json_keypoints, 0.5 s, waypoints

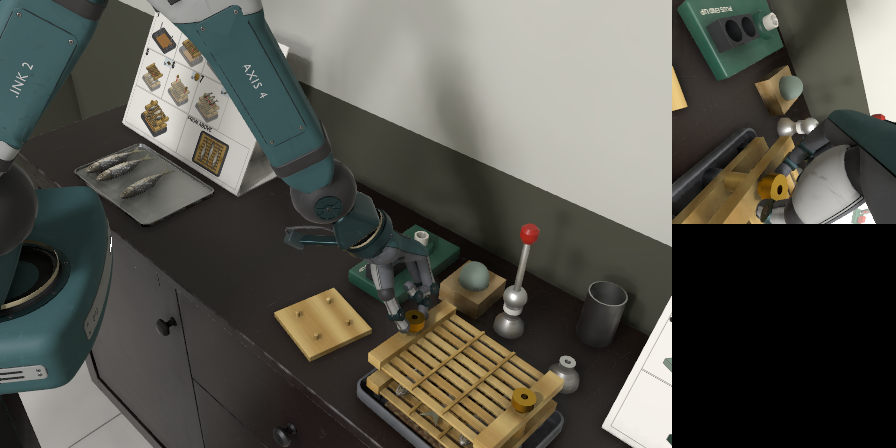R 544 -3 965, 18 -43 -88, 79 60 -13, 14, tips 15 27 124, 16 68 125, 6 44 74. Base. Camera 343 -625 1597, 12 79 -60, 99 -15 1
{"arm": {"points": [522.9, 48.5, 1071.1, 530.9, -13.4, 967.2, 557.7, 6.7, 962.8], "thumb": [15.4, 26.8, 124.4], "index": [15.6, 67.5, 125.5], "middle": [6.3, 43.7, 74.1]}, "base": [0.0, 0.0, 0.000]}

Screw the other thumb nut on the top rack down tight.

{"arm": {"points": [557.4, 17.2, 1082.8, 537.3, -7.2, 966.6, 556.6, -2.6, 964.0], "thumb": [16.8, 41.4, 120.4], "index": [17.6, 52.7, 121.3], "middle": [6.4, 43.8, 69.5]}, "base": [-0.1, 0.0, 0.000]}
